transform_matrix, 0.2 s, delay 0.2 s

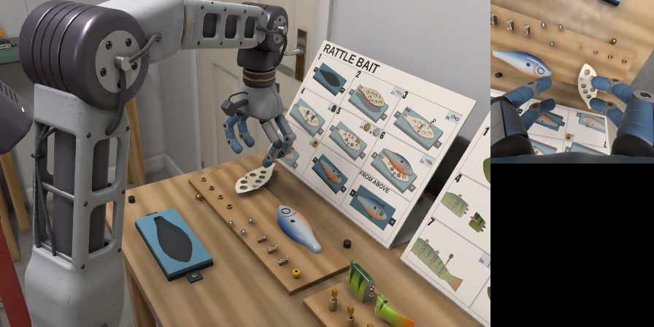R 731 216 120, -1 -1 -100, -31 95 0, 55, tips 18 -37 138, 18 34 134, -18 34 134, -18 -35 134. Camera 292 -506 589, 43 75 -50, 87 -49 0
matrix: -0.950 -0.313 -0.005 0.731 -0.313 0.950 -0.005 0.216 0.007 -0.003 -1.000 0.120; gripper: 0.055; thumb: 0.018 -0.037 0.138; index: 0.018 0.034 0.134; middle: -0.018 0.034 0.134; ring: -0.018 -0.035 0.134

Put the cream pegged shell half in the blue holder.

matrix: -0.915 -0.404 0.000 0.753 -0.404 0.915 0.002 0.270 -0.001 0.001 -1.000 0.070; gripper: 0.048; thumb: 0.018 -0.035 0.135; index: 0.018 0.035 0.134; middle: -0.018 0.035 0.134
